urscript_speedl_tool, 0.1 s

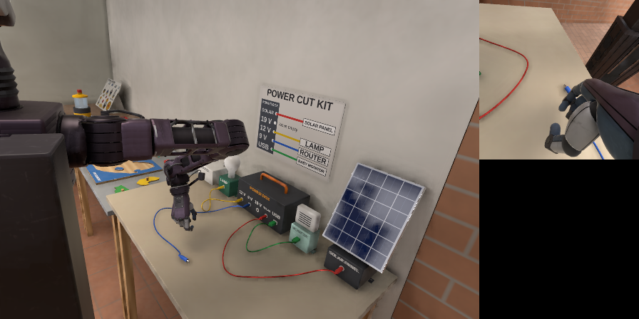R -114 565 782, 37 89 25, -8 30 -95, 12, tips 14 22 90, 14 57 92, 6 36 62, -9 34 55, -18 33 50. Base. Camera 639, 3 37 93, 100 -8 0

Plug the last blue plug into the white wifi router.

speedl(in_tool([-0.059, 0.111, 0.007, -0.70, 0.39, 0.52]), a=5)
rq_move(218)
set_thumb([0.000, 0.000, 0.000])
set_index([0.000, 0.000, 0.000])
set_middle([0.000, 0.000, 0.000])
set_ring([0.000, 0.000, 0.000])
set_little([0.000, 0.000, 0.000])
set_base([0.000, 0.000, 0.00])
